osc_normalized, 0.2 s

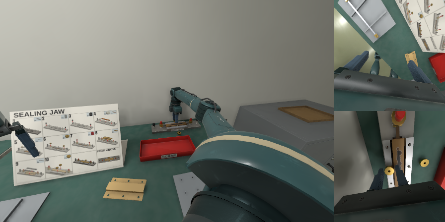R 467 -644 879, -1 0 -100, -84 54 1, 32. L 479 43 1088, 0 0 -100, 0 -100 0, 110. Base. Head -51 28. Camera 86 -71 1312, 55 -69 -47, -78 -63 0

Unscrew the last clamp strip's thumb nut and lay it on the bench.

[0.002, 0.002, 0.002, 0.003, 0.001, -0.020, 0.66, 0.000, 0.000, 0.000, 0.000, 0.000, 0.000, -1.00, 0.000, 0.000, 0.000, 0.000, 0.000]
